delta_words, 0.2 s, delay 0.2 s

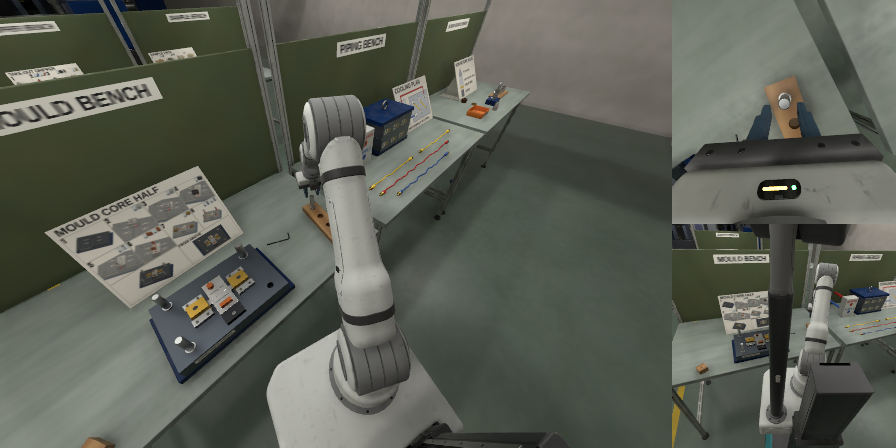R -101 594 733, -9 96 25, 94 0 34, 36. Base. Head -29 47. Camera 714, 0 73 68, 100 0 0

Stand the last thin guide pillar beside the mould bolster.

R left 2 down 30 away 8 B500500500 E500501
